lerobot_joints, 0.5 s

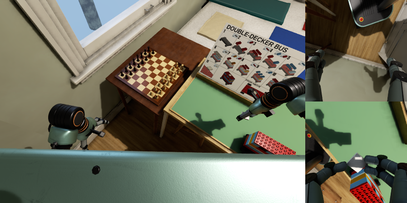R joints -15 62 115 58 -87 86, 364 -430 159, 1 0 -100, 43 -90 1, 31, tips 0 -25 129, 12 23 131, -12 23 131. L joints -25 12 141 11 -115 -11, 258 257 152, 0 0 -100, -93 36 0, 126, tips 0 75 145, 12 -74 147, -12 -74 147. Torso joints 790. Base. Camera 115 0 772, 46 1 -89, 2 -100 0
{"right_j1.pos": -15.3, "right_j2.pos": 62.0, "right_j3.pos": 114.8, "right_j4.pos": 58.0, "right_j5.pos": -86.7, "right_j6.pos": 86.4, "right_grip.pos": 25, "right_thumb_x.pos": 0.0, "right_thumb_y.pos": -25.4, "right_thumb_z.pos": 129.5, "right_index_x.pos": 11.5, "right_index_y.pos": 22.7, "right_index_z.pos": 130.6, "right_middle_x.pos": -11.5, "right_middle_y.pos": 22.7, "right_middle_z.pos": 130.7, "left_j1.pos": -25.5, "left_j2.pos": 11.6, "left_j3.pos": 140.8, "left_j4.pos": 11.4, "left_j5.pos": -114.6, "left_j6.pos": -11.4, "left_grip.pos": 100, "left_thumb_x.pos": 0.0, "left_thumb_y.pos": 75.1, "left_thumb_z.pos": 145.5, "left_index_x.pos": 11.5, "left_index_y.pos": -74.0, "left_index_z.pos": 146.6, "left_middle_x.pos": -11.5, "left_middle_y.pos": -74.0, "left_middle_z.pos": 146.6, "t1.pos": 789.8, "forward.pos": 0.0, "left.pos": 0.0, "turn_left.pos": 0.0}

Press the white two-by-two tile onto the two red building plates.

{"right_j1.pos": -15.2, "right_j2.pos": 61.9, "right_j3.pos": 114.8, "right_j4.pos": 57.9, "right_j5.pos": -87.1, "right_j6.pos": 86.9, "right_grip.pos": 13, "right_thumb_x.pos": 0.0, "right_thumb_y.pos": -21.0, "right_thumb_z.pos": 127.6, "right_index_x.pos": 11.5, "right_index_y.pos": 20.4, "right_index_z.pos": 129.7, "right_middle_x.pos": -11.5, "right_middle_y.pos": 20.2, "right_middle_z.pos": 129.8, "left_j1.pos": -25.6, "left_j2.pos": 11.4, "left_j3.pos": 140.9, "left_j4.pos": 11.2, "left_j5.pos": -114.6, "left_j6.pos": -11.5, "left_grip.pos": 100, "left_thumb_x.pos": 0.0, "left_thumb_y.pos": 75.1, "left_thumb_z.pos": 145.5, "left_index_x.pos": 11.5, "left_index_y.pos": -74.1, "left_index_z.pos": 146.5, "left_middle_x.pos": -11.5, "left_middle_y.pos": -74.1, "left_middle_z.pos": 146.5, "t1.pos": 789.8, "forward.pos": -6.8, "left.pos": -13.5, "turn_left.pos": -6.4}
